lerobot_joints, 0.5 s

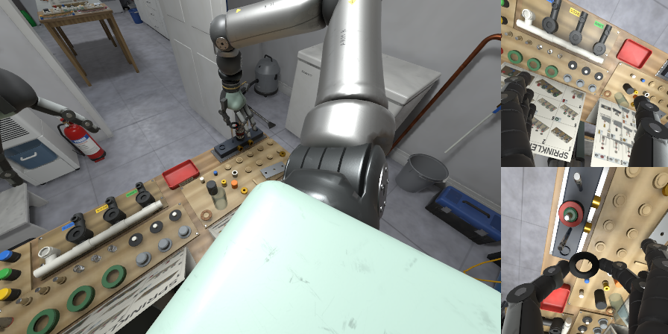R joints -29 118 15 100 -69 21 -68, 460 -516 160, 0 1 -100, -100 -5 0, 34, tips 0 -27 145, 23 78 145, 0 25 146, -23 80 145. L joints 133 -14 -121 57 -83 57 -118, 556 -68 363, 0 0 -100, 0 -100 0, 126, tips 0 76 145, 23 -74 147, 0 -74 147, -23 -74 147. Torso joints 729. Camera 95 -67 621, 33 -52 -79, -84 -54 0
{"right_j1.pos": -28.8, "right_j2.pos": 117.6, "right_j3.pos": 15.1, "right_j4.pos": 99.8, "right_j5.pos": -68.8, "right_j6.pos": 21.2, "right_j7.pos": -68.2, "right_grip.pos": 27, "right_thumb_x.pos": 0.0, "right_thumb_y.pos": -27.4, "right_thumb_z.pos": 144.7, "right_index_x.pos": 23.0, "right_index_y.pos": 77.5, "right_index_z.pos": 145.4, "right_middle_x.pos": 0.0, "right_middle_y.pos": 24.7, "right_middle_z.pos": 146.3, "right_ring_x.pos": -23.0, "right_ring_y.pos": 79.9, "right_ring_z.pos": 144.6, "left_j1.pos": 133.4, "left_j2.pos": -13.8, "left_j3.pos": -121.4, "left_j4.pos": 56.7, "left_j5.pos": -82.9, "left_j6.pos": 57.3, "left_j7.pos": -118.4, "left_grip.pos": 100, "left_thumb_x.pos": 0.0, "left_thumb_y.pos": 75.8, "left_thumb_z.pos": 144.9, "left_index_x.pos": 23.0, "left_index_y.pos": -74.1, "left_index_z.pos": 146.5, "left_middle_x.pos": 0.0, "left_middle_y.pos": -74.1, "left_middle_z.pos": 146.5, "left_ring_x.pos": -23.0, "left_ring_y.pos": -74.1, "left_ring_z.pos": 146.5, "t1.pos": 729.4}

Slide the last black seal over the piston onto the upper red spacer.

{"right_j1.pos": -34.5, "right_j2.pos": 119.8, "right_j3.pos": 13.2, "right_j4.pos": 87.3, "right_j5.pos": -65.5, "right_j6.pos": 25.1, "right_j7.pos": -74.7, "right_grip.pos": 15, "right_thumb_x.pos": 0.0, "right_thumb_y.pos": -19.8, "right_thumb_z.pos": 142.9, "right_index_x.pos": 23.0, "right_index_y.pos": 77.4, "right_index_z.pos": 145.5, "right_middle_x.pos": 0.0, "right_middle_y.pos": 13.7, "right_middle_z.pos": 143.6, "right_ring_x.pos": -23.0, "right_ring_y.pos": 79.6, "right_ring_z.pos": 144.8, "left_j1.pos": 133.4, "left_j2.pos": -13.6, "left_j3.pos": -121.2, "left_j4.pos": 56.9, "left_j5.pos": -82.9, "left_j6.pos": 57.2, "left_j7.pos": -118.3, "left_grip.pos": 100, "left_thumb_x.pos": 0.0, "left_thumb_y.pos": 75.8, "left_thumb_z.pos": 144.9, "left_index_x.pos": 23.0, "left_index_y.pos": -74.1, "left_index_z.pos": 146.5, "left_middle_x.pos": 0.0, "left_middle_y.pos": -74.1, "left_middle_z.pos": 146.5, "left_ring_x.pos": -23.0, "left_ring_y.pos": -74.1, "left_ring_z.pos": 146.5, "t1.pos": 729.4}
